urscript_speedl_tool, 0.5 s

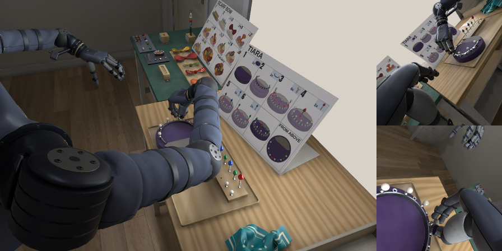R -31 665 822, 2 98 22, -80 -12 59, 6, tips 15 36 124, 24 58 125, 6 56 124, -10 42 60, -22 40 54. L -313 593 951, 34 94 -8, -91 35 22, 96, tips 15 12 123, 21 -106 124, 4 -106 125, -13 -107 122, -28 -104 102. Base. Camera 738, 0 66 75, 100 -1 0

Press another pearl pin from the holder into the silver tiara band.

speedl(in_tool([-0.002, 0.004, -0.006, 0.19, 0.27, -0.01]), a=5) # right
rq_move(220) # right
set_thumb([-0.001, -0.007, 0.001]) # right
set_index([0.000, 0.006, 0.000]) # right
set_middle([0.000, 0.008, 0.002]) # right
set_ring([0.000, -0.002, 0.006]) # right
set_little([0.000, 0.000, 0.003]) # right
speedl(in_tool([0.000, 0.000, 0.000, 0.00, 0.00, 0.00]), a=5) # left
rq_move(0) # left
set_thumb([0.000, 0.000, 0.000]) # left
set_index([0.000, 0.000, 0.000]) # left
set_middle([0.000, 0.000, 0.000]) # left
set_ring([0.000, 0.000, 0.000]) # left
set_little([0.000, 0.000, 0.000]) # left
set_base([0.000, 0.000, 0.000])
